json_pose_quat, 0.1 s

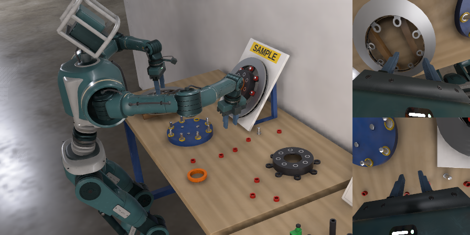R 531 -190 75, -4 23 -97, 98 17 0, 36. L 350 213 127, 1 0 -100, -55 -84 0, 62. Base. Camera -75 -1711 968, 22 86 -45, 94 -30 -13
{"right": {"position": [0.531, -0.190, 0.075], "rotation": [0.090, -0.638, -0.761, -0.074], "gripper": 0.036}, "left": {"position": [0.350, 0.213, 0.127], "rotation": [0.001, -0.958, 0.285, -0.004], "gripper": 0.062}, "base": [0.000, 0.000, 0.000]}

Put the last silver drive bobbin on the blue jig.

{"right": {"position": [0.584, -0.203, 0.073], "rotation": [0.073, -0.715, -0.691, -0.080]}}
